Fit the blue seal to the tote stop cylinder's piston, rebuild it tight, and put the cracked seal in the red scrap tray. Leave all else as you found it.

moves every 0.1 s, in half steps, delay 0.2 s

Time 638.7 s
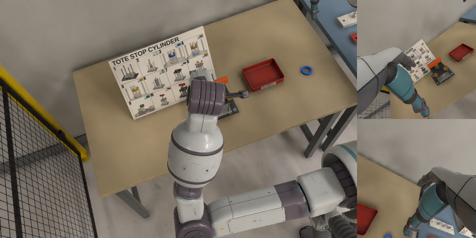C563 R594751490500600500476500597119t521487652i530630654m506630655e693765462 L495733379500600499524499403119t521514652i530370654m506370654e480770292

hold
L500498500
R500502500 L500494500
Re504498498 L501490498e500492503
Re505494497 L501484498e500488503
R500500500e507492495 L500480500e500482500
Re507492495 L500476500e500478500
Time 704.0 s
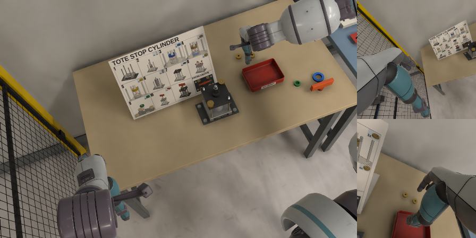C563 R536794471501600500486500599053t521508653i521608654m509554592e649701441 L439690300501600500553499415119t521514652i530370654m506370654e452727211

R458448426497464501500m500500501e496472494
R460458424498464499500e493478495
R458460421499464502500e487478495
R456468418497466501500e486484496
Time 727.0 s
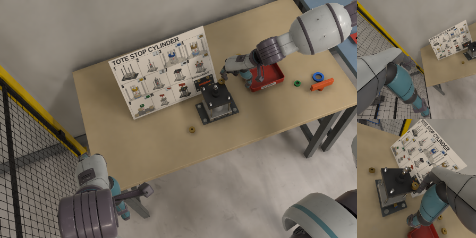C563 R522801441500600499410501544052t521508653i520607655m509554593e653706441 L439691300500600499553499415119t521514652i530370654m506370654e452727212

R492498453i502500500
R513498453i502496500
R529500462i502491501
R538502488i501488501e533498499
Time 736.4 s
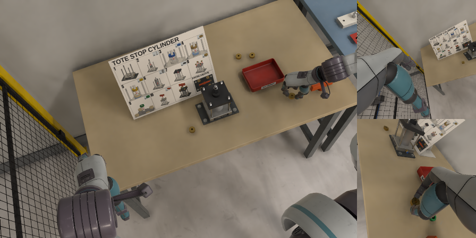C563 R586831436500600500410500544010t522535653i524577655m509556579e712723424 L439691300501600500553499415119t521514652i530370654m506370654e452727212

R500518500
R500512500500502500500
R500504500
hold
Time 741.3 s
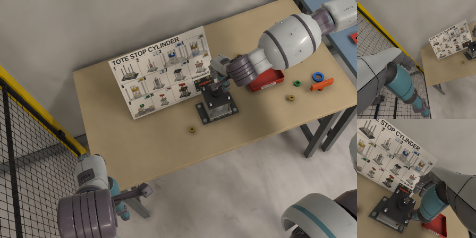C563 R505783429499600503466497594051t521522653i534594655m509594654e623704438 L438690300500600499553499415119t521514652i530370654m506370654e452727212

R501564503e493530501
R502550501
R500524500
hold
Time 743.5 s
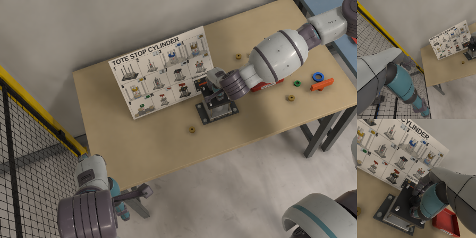C563 R504801429499600503468497595028t521532654i534581655m509580655e619715438 L439690300500600500553499415119t521514652i530370654m506370654e452727212

Rt501516496i499492498m499495497
Rt502526492i498488496m499491495
R500496500t503527492i498487496m500489496
R499488502t503527492i498486496m500489496
R499478502e500484500
R500468500e504474500
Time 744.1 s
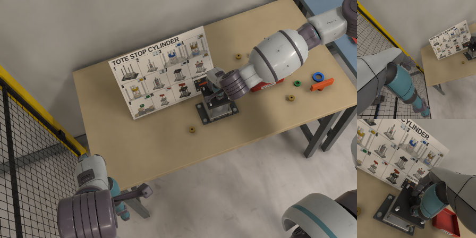C563 R504800429499600503468497595025t521534653i534580655m509579654e619715438 L439691300501600500553499415119t521514652i530370654m506370654e452727212

R500458500
R499446502
R502440501
R502430501e512456498
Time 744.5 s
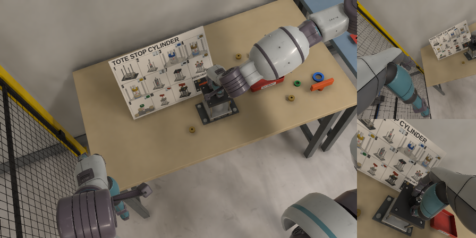C563 R504794429499600503468496595025t520534653i534580655m509579654e620710438 L439690300500600500553499415119t521514652i530370654m506370654e452727212

R500420500e506456496
R500422500e506462496
R501450498e505476498
Re501490498
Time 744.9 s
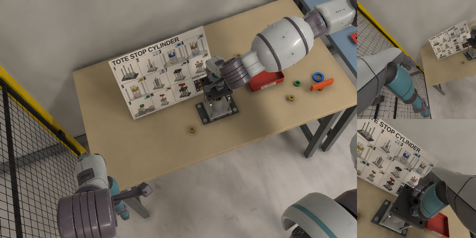C563 R504779429498600503468496595025t521534653i534580655m509579654e622702438 L439691300501600499553499415119t521514652i530370654m506370654e452727212

hold
hold
hold
hold
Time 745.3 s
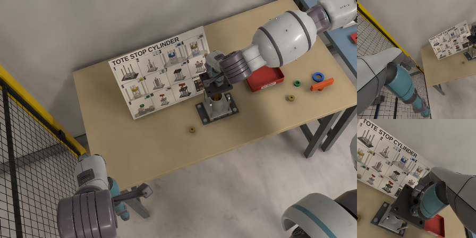C563 R504775429499600503468496595025t521534653i534580655m509579654e622701438 L439690300500600500553499415119t521514652i530370654m506370654e452727212

R536488492
R572486485e563486510
R594508484e578494511
R599538481e580512512
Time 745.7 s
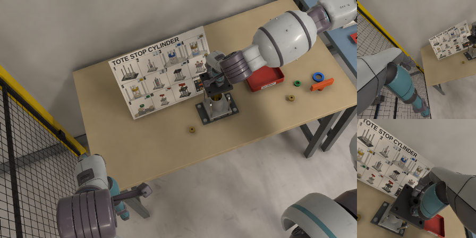C563 R511774428499600504468496595025t521534653i534580655m509579654e628700439 L438691300501600500553499415119t521514652i530370654m506370654e452727212

R596560480e573530512
R586566482e566534508
R580572482e560542508
R576574485e557540505
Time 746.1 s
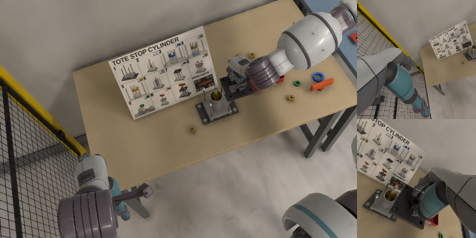C563 R529784424498600504468496595025t521534653i534580655m509579654e644705441 L439691300501600500553499415119t521514652i530370654m506370654e452728212

R575584482e553548503
R567580485e548544501
R557588488e535550500
R543584490e526548500
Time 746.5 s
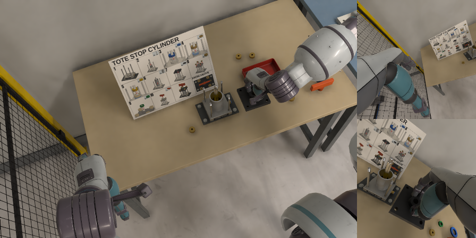C563 R545800421498600504468496595025t521534653i534580655m509579654e655715442 L439690300500600500553500415119t521514652i530370654m506370654e452727212

R527568492e513540499
R518556494e504532500
R510540498e498520499
R506530496e498516499
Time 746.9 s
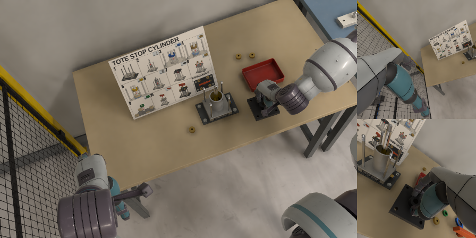C563 R554819419499600503468496595025t521534653i534580655m509579654e659724442 L439690300501600500553499415119t521514652i530370654m506370654e452727212

R503522499e498514499
R501520498e494512499
R500518500
R500514500
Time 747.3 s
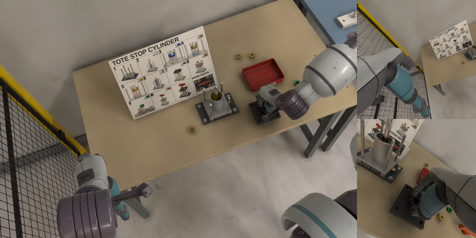C563 R555826419499600503468497595025t521534653i534580655m509578654e658728442 L439691300501600499553499415119t521514652i530370654m506370654e452727212

R500508500
hold
hold
R501498498
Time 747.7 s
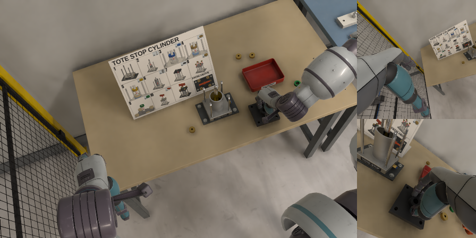C563 R555828419499600503468496595025t521534653i534580655m509578654e658729442 L439690300501600500553499415119t521514652i530370654m506370654e452727212

hold
hold
R500498500t502513497i499492498m499495498
Rt499500500i500499500m500499500
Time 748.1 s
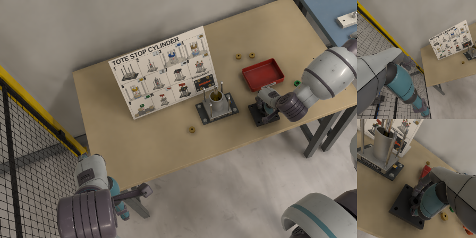C563 R555828419499600503468496595025t521534653i534580655m509578654e658729442 L439690300501600500553499415119t521514652i530370654m506370654e452727212

Rt500499500i500501500m500501500
hold
Rt500500499i500501500m500501500
R500496500i500501500m500501500
R500480500t500496500i500505500m500505500
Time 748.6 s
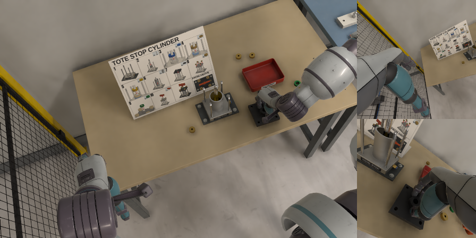C563 R555828419499600503468496595029t521531653i534582655m509580655e658729442 L439690300501600500553499415119t521514652i530370654m506370654e452727212

R498460499t501492500i499509499m500510499e508476501
R493440501t501490500i500510499m500511500e504462502
R486430503t501490500i500510500m500511500e499454502
R471422507t500490500i500510500m500510500e488454502
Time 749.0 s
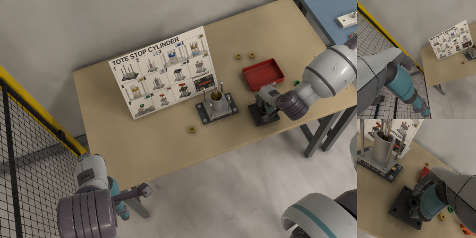C563 R554820419498600504468496595045t521524653i534590654m509590654e659725442 L439690300500600500553499415119t521514652i530370654m506370654e452727212

R452414510498500499500t500490500i500510500m500511500e473448502
R439420511t500490500i500510500m500511500e456450501
R427426513t500492500i500508500m500509500e445456501
R422434515t500496500m500505500e440462498
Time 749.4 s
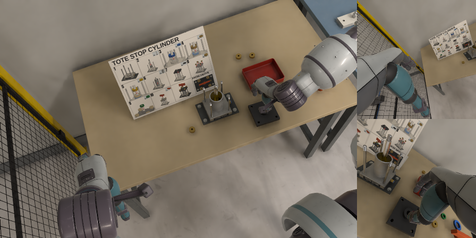C563 R547805420498600503468497595067t521514653i534601655m509601654e653714442 L439690300500600499553499415119t521514652i530370654m506370654e452727212

R419440518e436470497
R413442520500500500500e437468495
R412450517e430478492
R407450519e429474489
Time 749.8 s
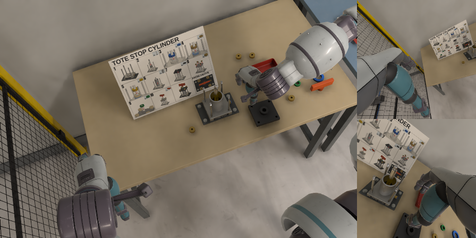C563 R530791424499600502468498595079t521508653i534608655m509608654e640707441 L439691300500600499553499415119t521514652i530370654m506370654e452727212

R410468518e429488489
R417482517499500502500e437494489
R434506511
R464534508
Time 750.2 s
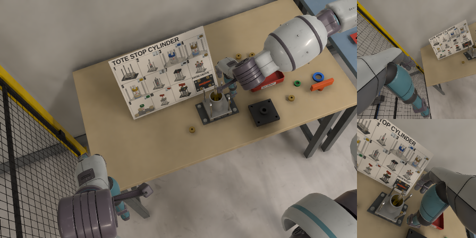C563 R508782428500600501468499595079t521508653i534608655m509608654e624704439 L439690300500600499553499415119t521514652i530370654m506370654e452727212

R490558504
R502568501e490538502
R503566499e493532501
R501566498e491536501
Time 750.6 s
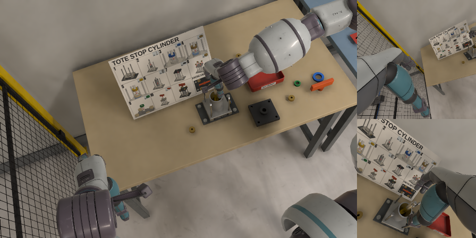C563 R503792429499600501468499595079t521508653i534608655m509608654e619710438 L439691300500600499553499415119t521514652i530370654m506370654e452727212

R499558502e496532500
R501542498
hold
hold
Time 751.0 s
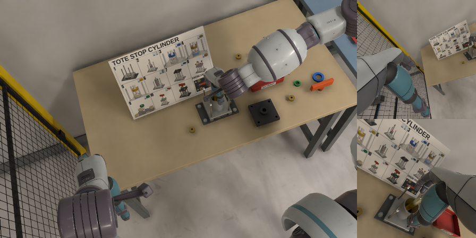C563 R503804428499600501468498595079t521508653i534608655m509608654e617716438 L439690300501600500553499415119t521514652i530370654m506370654e452727212

R502500501
hold
hold
hold
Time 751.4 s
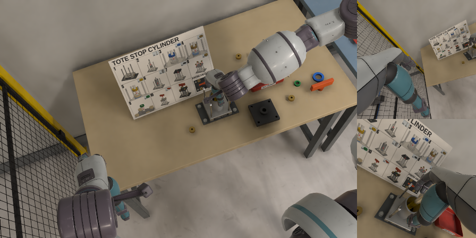C563 R503804429499600502468498595079t521508653i534608655m509608654e618716438 L439690300501600500553499415119t521514652i530370654m506370654e452727212

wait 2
R502514501
R504528502
R504532502
R499522502
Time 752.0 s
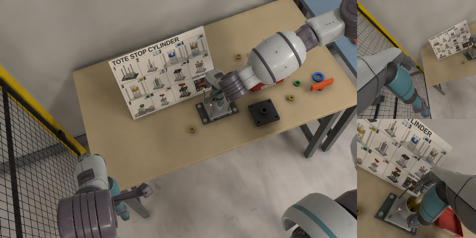C563 R504806429499600501468498595079t521508653i534608655m509608654e618719438 L439690300500600500553499415119t521514652i530370654m506370654e452727212

R500512500
hold
R500500500
hold
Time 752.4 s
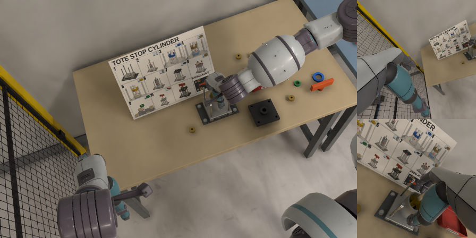C563 R504810429499600501468498595079t521508653i534608655m509608654e618721438 L439690300501600500553499415119t521514652i530370654m506370654e452727212

Rt500503500i500498500m500498500
R500502500t500507500i500495500m500495500
R500504500t500510500i500492500m500492500
Rt500511500i500490500m500490500
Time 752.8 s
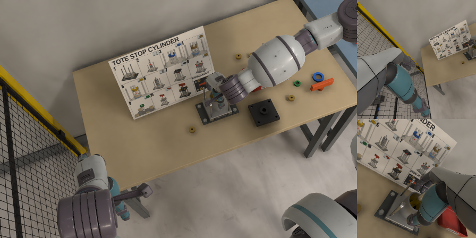C563 R504810429499600501468498595074t521511653i534606655m509606654e618721438 L439690300501600500553499415119t521514652i530370654m506370654e452727212

Rt500511500i500489500m500489500
Rt500510500i500489500m500489500
Rt500499500i500501500m500501500
Rt501506499i499499499m500500499
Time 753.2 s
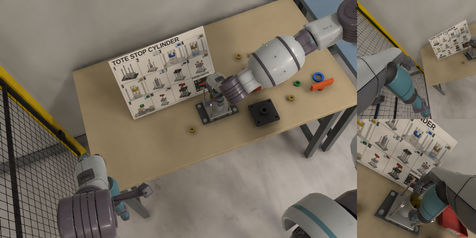C563 R504810429499600501468498595052t521521653i534594655m509594655e617721438 L439690300501600500553499415119t521514652i530370654m506370654e452727212

Rt501515497i499495499m500496498
Rt501518497i499492499m499493498
R500498500t501520497i499488499m499489498
R500486500i499487498e500484500
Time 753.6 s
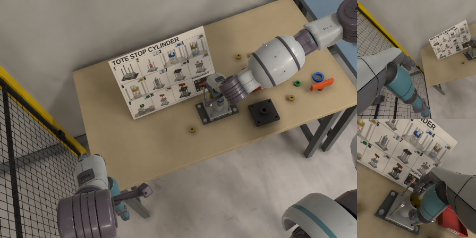C563 R504810429499600501468498595050t521523653i533594654m509594654e617721438 L439690300501600500553499415119t521514652i530370654m506370654e452727212

R500472500t502520497m500489498
R500456500t502521496
R500446500i499489498m500491498
R500432500e504462500
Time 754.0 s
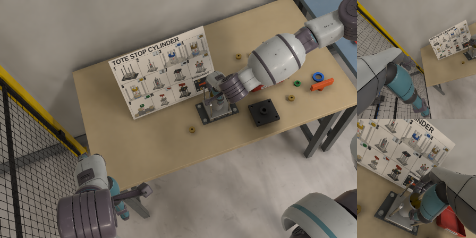C563 R504805429499600501468498595050t521522653i533593655m509593654e618718438 L439690300501600500553499415119t521514652i530370654m506370654e452727212

R501424498501500498500e507450499
R501416498e510448498
R498414499e510454498
R501418498e508458497
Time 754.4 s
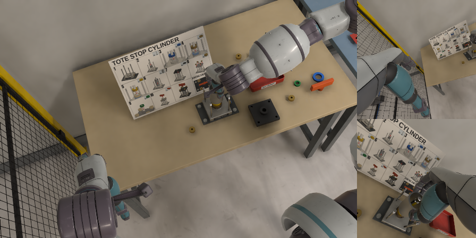C563 R504789429499600502468498595050t521522653i533593655m509593654e620708438 L439690300500600500553499415119t521514652i530370654m506370654e452727212

R501414498e510454496
R500412500e511450494
R500420500e511454494
R500452500
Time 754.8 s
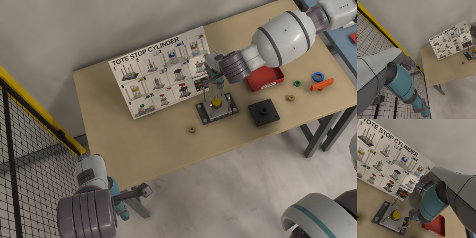C563 R504771428499600502468498595050t521522653i533593655m509593654e622699437 L439690300501600500553499415119t521514652i530370654m506370654e452727212

R500482500
hold
hold
R511494535
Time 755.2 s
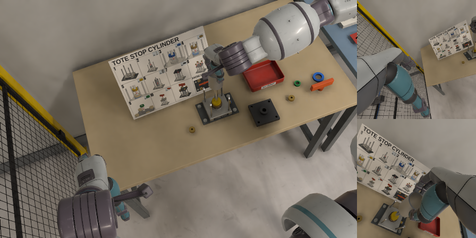C563 R504765428499600502468498595050t521522653i533593655m509593654e623695437 L439691300501600500553499415119t521514652i530370654m506370654e452727212

R525490569
R531512589e549516512
R533544592e545530512
R530564589e540540513
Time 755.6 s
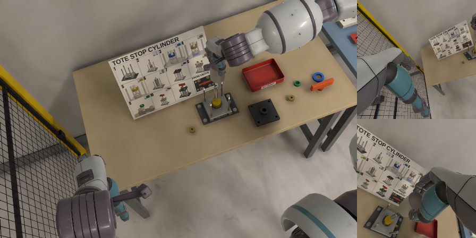C563 R509767443500600502468498595050t521522653i533593655m509593654e629697438 L439691300501600500553499415119t521514652i530370654m506370654e452727212

R527564585e539534510
R528580577e533542510
R525576574e529544508
R525586569e521550507
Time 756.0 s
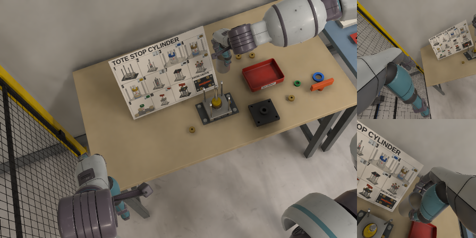C563 R514782461500600502468498595050t521522653i533593655m509593654e637705441 L439690300501600500553499415119t521514652i530370654m506370654e452727212

R523592564e517548505
R517590553e507544503
R513588540e506548502
R506572527e497542501
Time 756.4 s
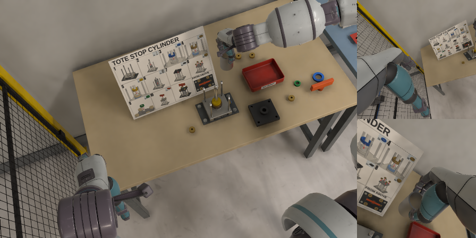C563 R519801473500600501468499595050t521522653i533593655m509593654e640715442 L439690300500600500553499415119t521514652i530370654m506370654e452727212

R505558515e496532500
R501540507e498522499
R501532503e498518499
R500524500e498514499
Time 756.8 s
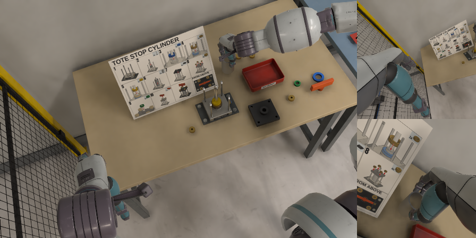C563 R520812477500600502468498595050t521522653i533593655m509593654e639722442 L439690300501600500553499415119t521514652i530370654m506370654e452727212

R500522500e498512499
R498518499e498510499
R498518499e498510499
R500512500e500506500
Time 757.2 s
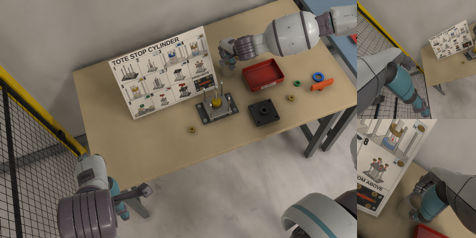C563 R520817477500600502468498595050t521522653i533593655m509593654e638725442 L439690300501600500553499415119t521514652i530370654m506370654e452727212

hold
hold
hold
hold
Li499500500m500508500
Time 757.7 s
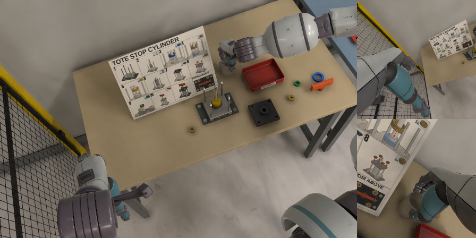C563 R519818477499600502468498595050t521522653i534593654m509592654e638726442 L439690300500600500553499415119t521514652i530370654m506370654e452727212

Li496500500m500532494
Li493500499m501561471
Rt500521496 Li493500499m502562446
R500502500 Lm502537453
hold
